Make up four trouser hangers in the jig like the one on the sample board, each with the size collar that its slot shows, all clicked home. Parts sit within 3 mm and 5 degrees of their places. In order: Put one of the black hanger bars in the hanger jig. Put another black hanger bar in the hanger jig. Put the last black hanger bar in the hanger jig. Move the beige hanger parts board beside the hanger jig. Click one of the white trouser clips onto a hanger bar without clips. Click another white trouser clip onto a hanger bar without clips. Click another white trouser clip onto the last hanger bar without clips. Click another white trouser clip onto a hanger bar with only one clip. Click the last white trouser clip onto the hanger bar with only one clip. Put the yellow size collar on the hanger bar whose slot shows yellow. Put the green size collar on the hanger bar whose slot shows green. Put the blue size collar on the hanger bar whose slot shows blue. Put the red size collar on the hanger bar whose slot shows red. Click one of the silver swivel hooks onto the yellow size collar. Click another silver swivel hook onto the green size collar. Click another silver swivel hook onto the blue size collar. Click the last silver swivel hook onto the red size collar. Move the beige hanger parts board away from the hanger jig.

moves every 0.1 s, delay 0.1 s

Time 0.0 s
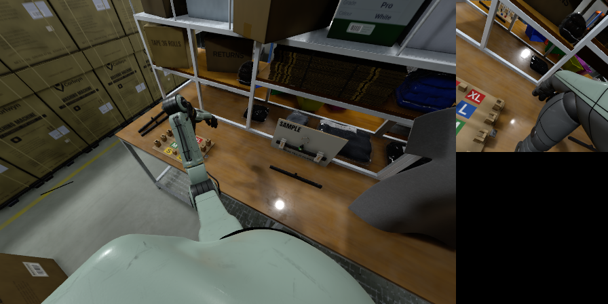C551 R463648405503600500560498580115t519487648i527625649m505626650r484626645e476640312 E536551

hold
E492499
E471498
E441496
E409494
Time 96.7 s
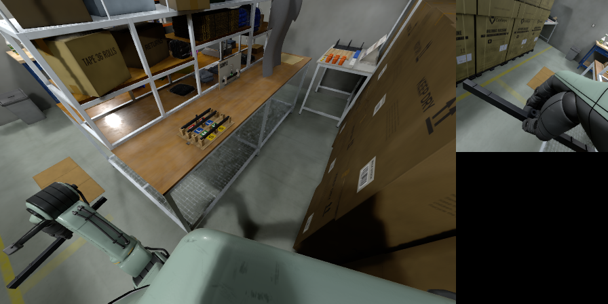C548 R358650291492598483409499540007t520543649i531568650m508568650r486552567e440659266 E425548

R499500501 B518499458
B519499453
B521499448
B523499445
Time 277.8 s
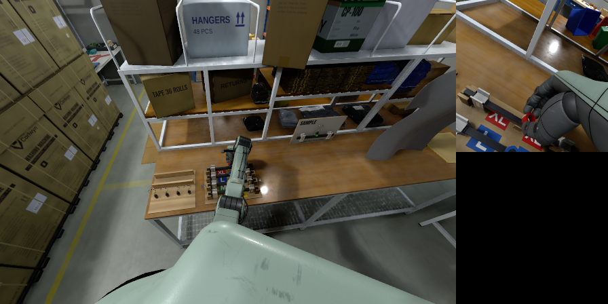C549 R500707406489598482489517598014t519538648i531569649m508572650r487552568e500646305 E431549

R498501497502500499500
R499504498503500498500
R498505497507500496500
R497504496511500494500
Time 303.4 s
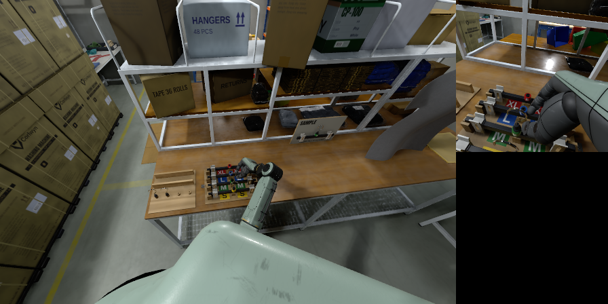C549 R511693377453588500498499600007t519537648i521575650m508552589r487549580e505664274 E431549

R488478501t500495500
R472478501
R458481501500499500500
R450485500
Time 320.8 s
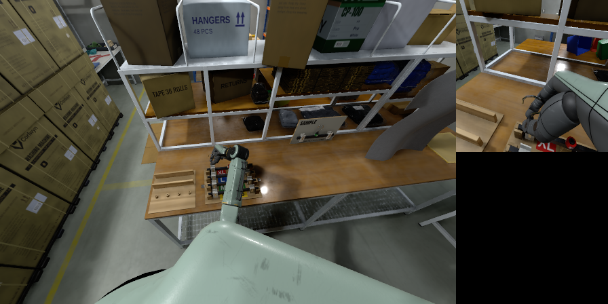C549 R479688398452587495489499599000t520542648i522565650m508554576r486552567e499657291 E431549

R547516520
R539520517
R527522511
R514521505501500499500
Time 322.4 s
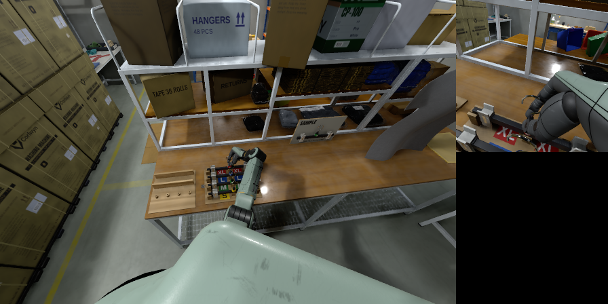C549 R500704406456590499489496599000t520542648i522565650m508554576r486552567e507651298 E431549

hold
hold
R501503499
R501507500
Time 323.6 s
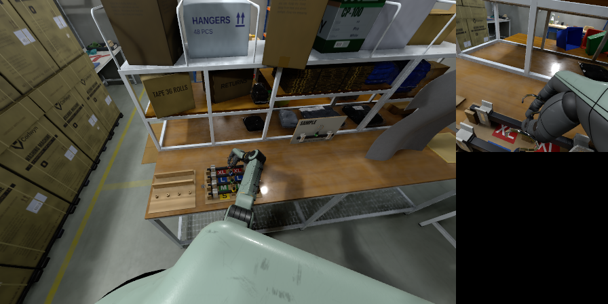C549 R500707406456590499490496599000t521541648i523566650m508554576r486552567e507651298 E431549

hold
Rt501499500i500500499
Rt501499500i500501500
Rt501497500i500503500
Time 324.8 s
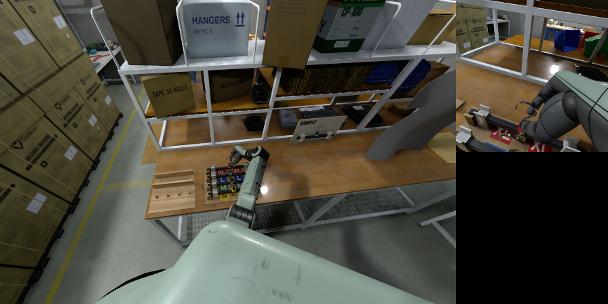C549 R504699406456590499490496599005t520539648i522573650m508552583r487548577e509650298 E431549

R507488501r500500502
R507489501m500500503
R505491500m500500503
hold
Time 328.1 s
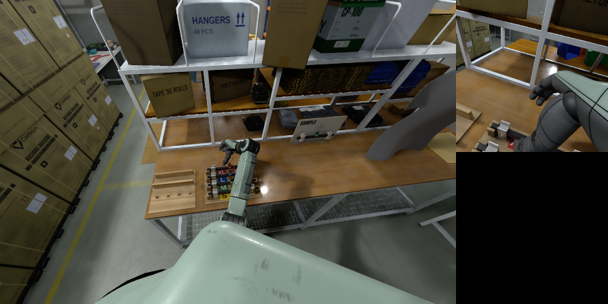C549 R485684400463593499489497599079t519508649i530608650m508604650r487548579e498657292 E431549

R451505489501500492500t500510500i500489500m500489500
R451506487501500492500t500509500i500489500m500489500
R451507485500500492500t500509500i500490500m500489500
R451507484500500492500t500509500i500490500m500489500
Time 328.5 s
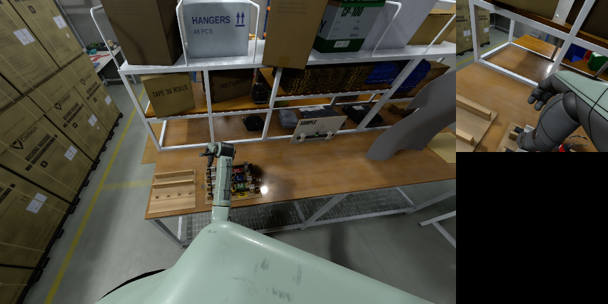C549 R463687395475597500490497599053t519520649i530594650m508590650r487548579e487661285 E431549

R450507484501500492500t500509500i500489500m500494500
R449509485501500492500t500508500i500489500m500495500
R449510487501499492500t500503500i500495500m500497500
R450513487500499492500t500499500i501500500m501500500
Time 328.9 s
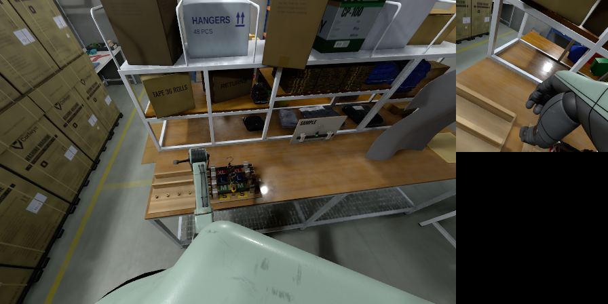C549 R441691388487599501489497599033t519530649i530582650m508582650r487548579e476663280 E431549

R452515486500500492500t500504499i500498500m500498500
R454516485501500493500t500502500i500498500m500499500
R456518484501500494500t500504500
R461520487500500495500t500499500
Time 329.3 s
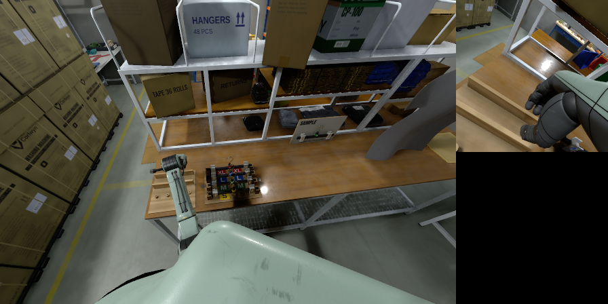C549 R421699382499600502489498599030t519532649i531581650m508581650r487548579e467663277 E431549

R467522492500500497500t500499500
R479521496t500499500
R491518498
R498512499
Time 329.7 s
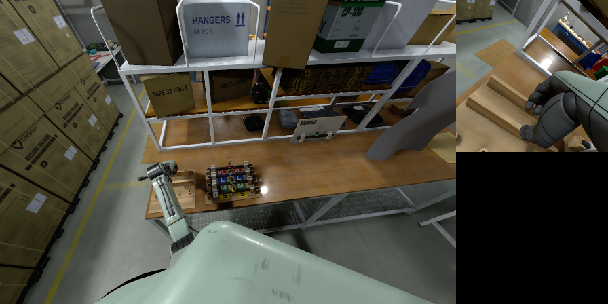C549 R411708380502600502489499599031t519531649i531581650m508581650r487548579e463662277 E431549

hold
hold
hold
R500508499t500501500
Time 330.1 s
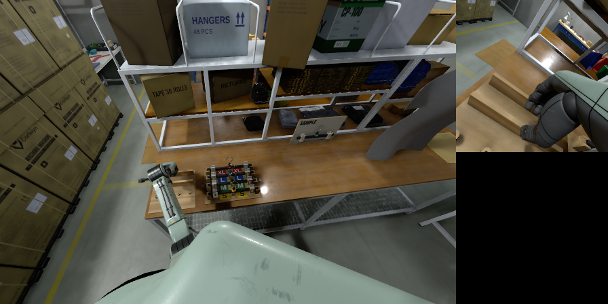C549 R411709380502600502489498599031t519531649i531581650m508581650r487548579e463663276 E431549

R500516498t500504500i500496500m500496500
R500518497t500505500i500495500m500495500
R500517497t500505500i500495500m500495500
R500517499t500504500i500495500m500495500
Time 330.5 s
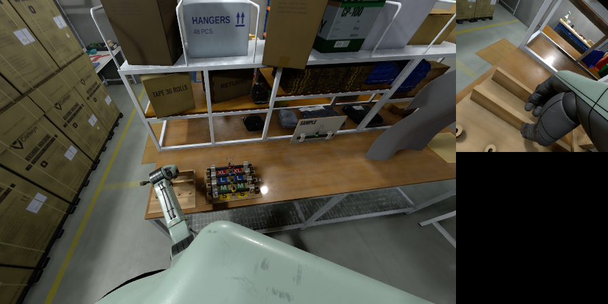C549 R411716379502600502489499599021t520536649i531576650m508576650r487548579e464663275 E431549

R500516500t500504500i500495500m500495500
R500509500t500504500i500495500m500495500
Rt500504500i500495500m500495500
Rt500504500i500495500m500495500
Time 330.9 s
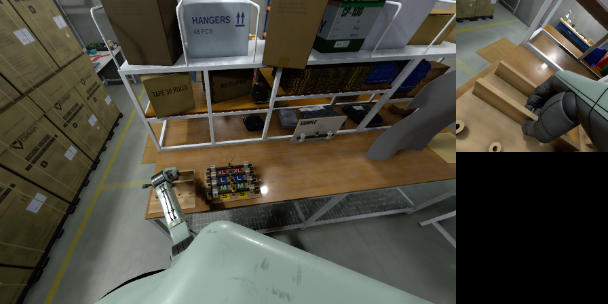C549 R411721379502600502489498599011t520541649i531570650m508570650r487548579e464663275 E431549

Rt500505500i500494500m500498500
Rt500506498i499496498m500497498
Rt502519493i498491496m499491495r500500497
Rt503531486i497485493m499485492r500500496
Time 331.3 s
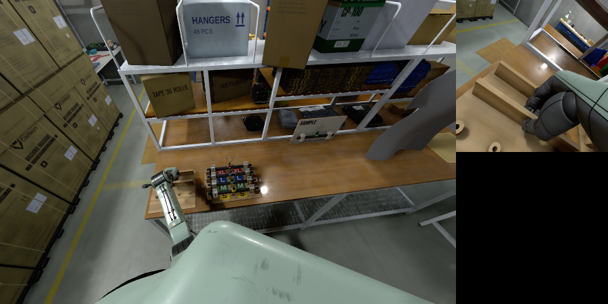C549 R411721379502600502489498599007t520543649i531568650m508569650r487548579e464663275 E431549

Rt504533485i497483493m499484492
Ri496482493m499483492r500500497
Rr500500497
Rr500500497
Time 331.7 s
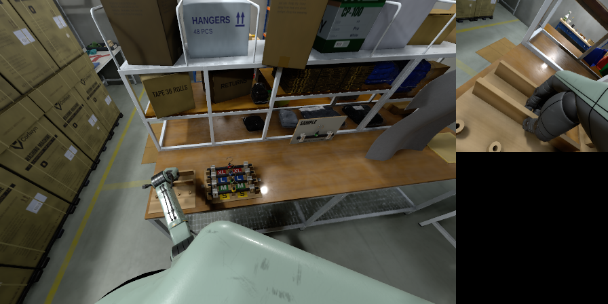C549 R411721379502600502489498599005t520544648i530568650m510568649r487548574e464663275 E431549

R500498500r500501497
R500497500m497484492r500501497
R499494501
R499491501r500501497
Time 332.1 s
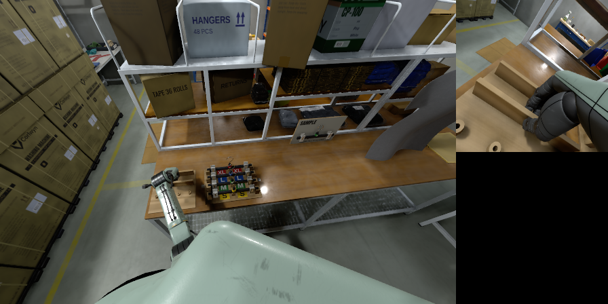C549 R411720378502600502489499599005t520544648i530568650m508568650r487549570e464663275 E431549

R500489500
R500489499
R500487499i498482492r500502499
R500487500
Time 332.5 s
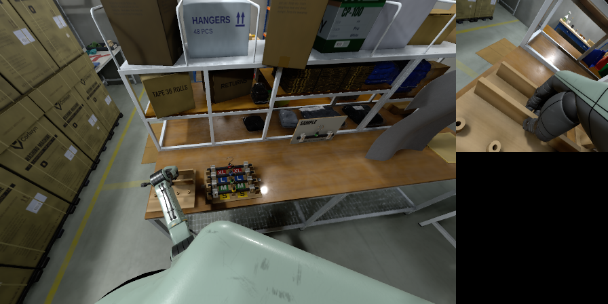C549 R411716378502600502489498599005t520544648i530568650m507568650r487551568e464663275 E431549

R500491500
R500494500
hold
hold
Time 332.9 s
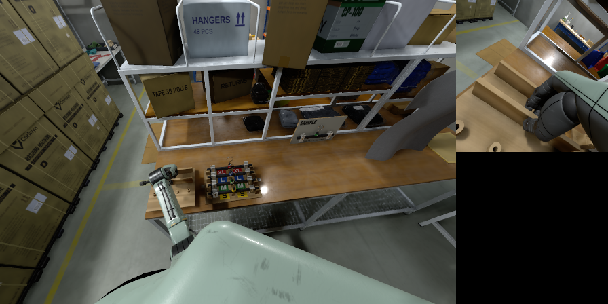C549 R410714379502600502489498599005t520543648i531567650m507568650r487552568e464663275 E431549

hold
hold
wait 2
R501498499
hold
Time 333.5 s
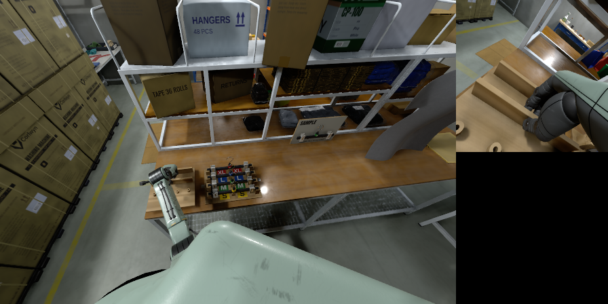C549 R411714379502600502489498599005t520543648i531567650m507568650r487552568e464663275 E431549

hold
hold
R499493497500499500500
R497488494
R492486488500498500500
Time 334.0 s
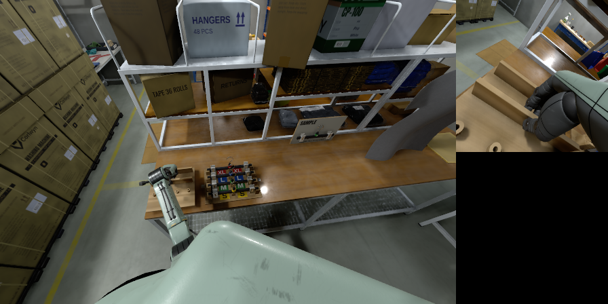C549 R410711377502600502488498599005t520543648i531567650m507568650r487552568e464663274 E431549

R487487483500496500500
R482488477500493500500
R478489473500491500500
R478490473499489499500
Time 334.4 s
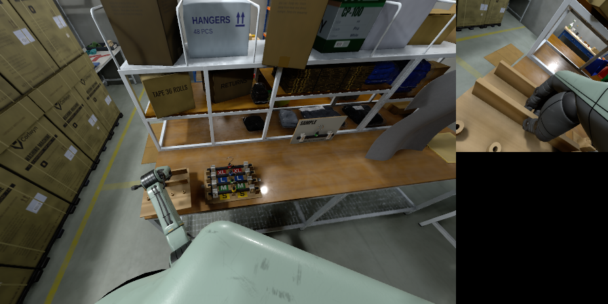C549 R402707368502600503479498598005t520543648i531567650m507568650r487552568e464665269 E431549

R479491474499487500500
R479493474499486500500
R480495474500487500500
R478495474500487501500
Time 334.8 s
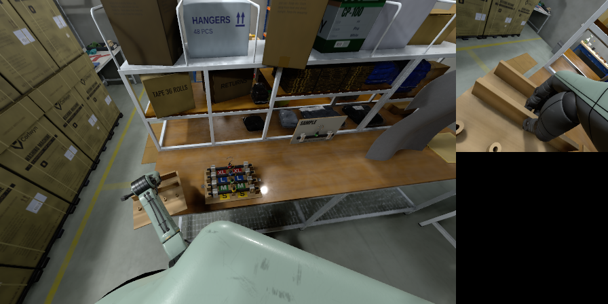C549 R393704356502600503459498591005t520543648i531567650m507568650r487552568e463666265 E431549

R478495473499487500500
R479495472499486500500
R480497471499486500500
R481498472499487500500
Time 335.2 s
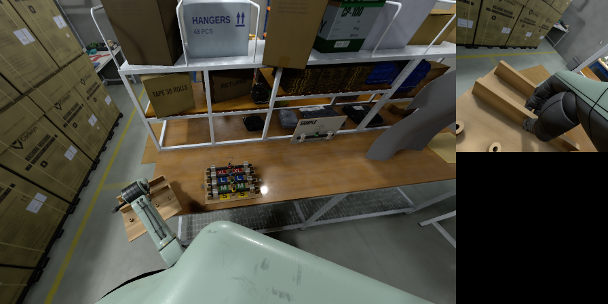C549 R383703343501600503441499581005t520543648i531567650m507568650r487552568e463667262 E431549

R480498474500487501500
R479498475500487501500
R478497475499487500500
R478497474499487500500
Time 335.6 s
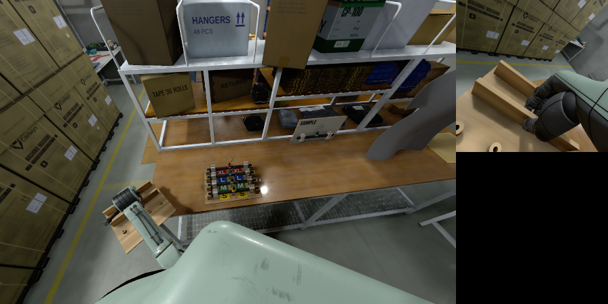C549 R374703331501600503426498567005t520543648i531567650m507568650r487552568e462667260 E431549

R478498472499487500500
R477499471500489500500
R476500472500491501500
R479502475499494501500
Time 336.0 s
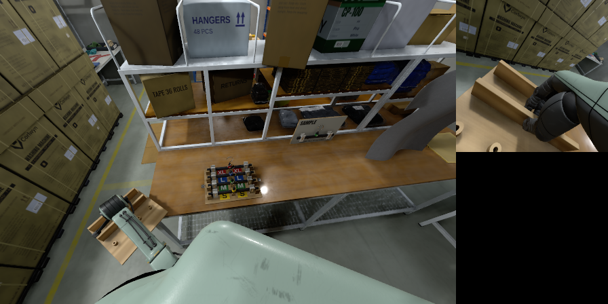C549 R363703319500600503415498553005t520543648i532567650m507568650r487552568e459667258 E431549

R485503479499497500500
R493502488
R499499496
hold
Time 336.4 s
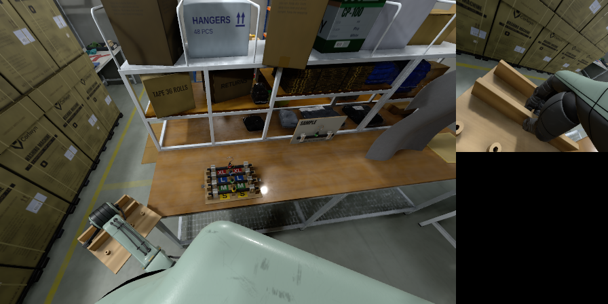C549 R359705313500600503414499551005t520543648i532567650m507568650r487552568e458667257 E431549

hold
R500499500
B503500504
R500498500 B508500511
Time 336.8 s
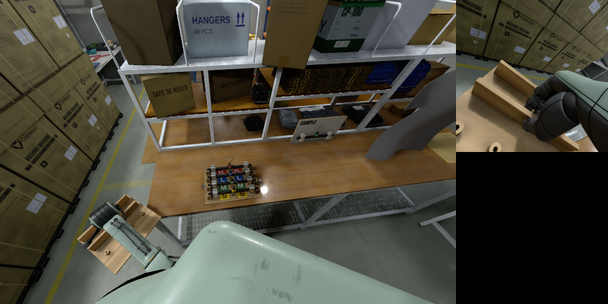C549 R359705313500600502414499551005t520543648i532567650m507568650r487552568e457667257 E431549

Ri495482492 B514500519
B519501527
R498499499 B524501534
B529501538
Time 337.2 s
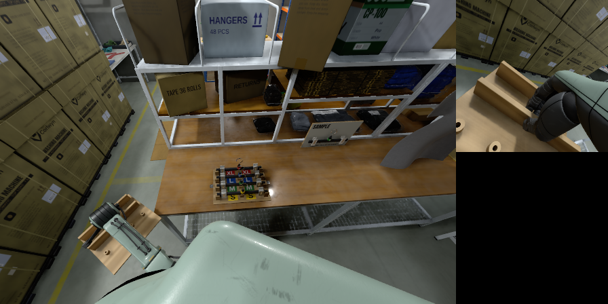C549 R359704313500600502414499551005t519543648i529568650m507567649r487552568e457667256 E431549

B533501544
B536502551
R499499499 B540502556
B543502558
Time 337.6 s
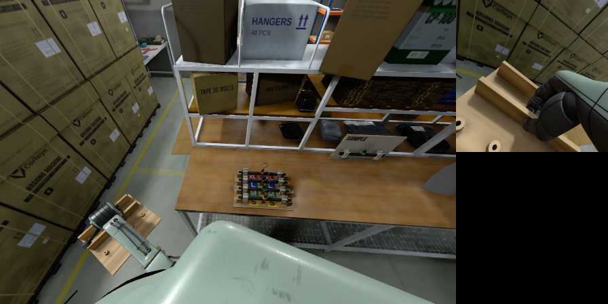C549 R359704313500600502414499551005t519543648i528568650m507567649r487552568e457667256 E431549

B545503562
B546503565
B546503564
B546503564
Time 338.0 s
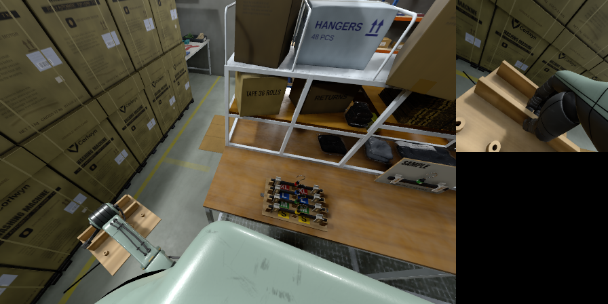C549 R359705312500600502414499551005t519543648i528568650m507567649r487552568e458667256 E431549

B545503563
B544503560
B542502557
B539502554
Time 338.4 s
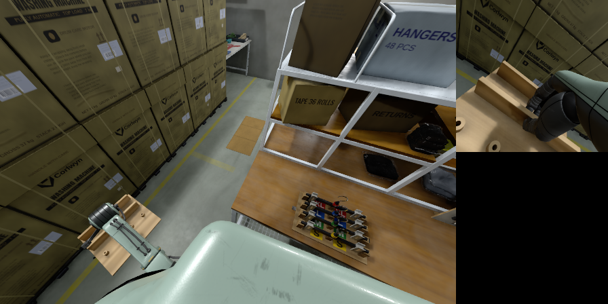C549 R359705312500600502414499551005t519543648i528568650m507567649r487552568e458667256 E431549

Rt503532486i499482492 B536502551
B532502545
B527502537
B522501530
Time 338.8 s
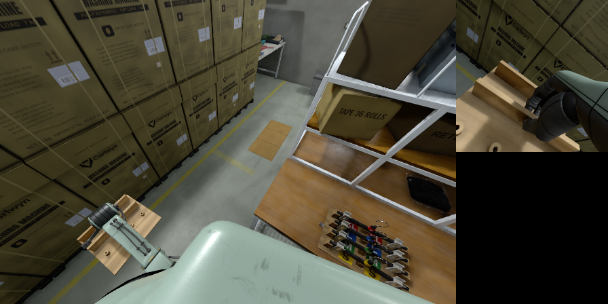C549 R359705313500600502414499551005t519543648i531567650m507568650r487552568e458667256 E431549

R502497501 B517501523
R502497501500500501500 B512501518
R502497501 B507501511
B503501503
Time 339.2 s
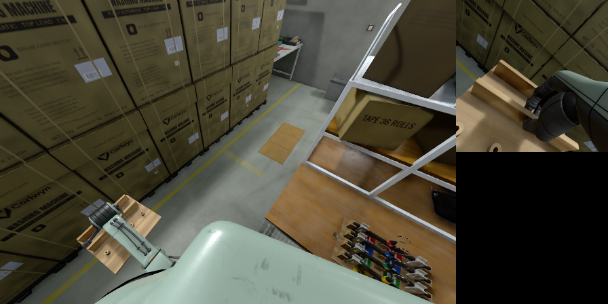C549 R359705313500600503414499551005t519543648i531567650m507568650r487552568e458667256 E431549

B504501495
B508501488
R500499500 B514500479
R499500501 B519500469
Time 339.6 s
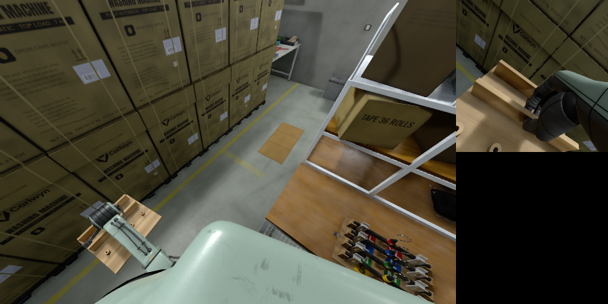C548 R359704313499600503414498551005t519543648i531567650m507568650r487552568e457667257 E431549

B523500461
B526499453
R501498501 B530499446
B534498442
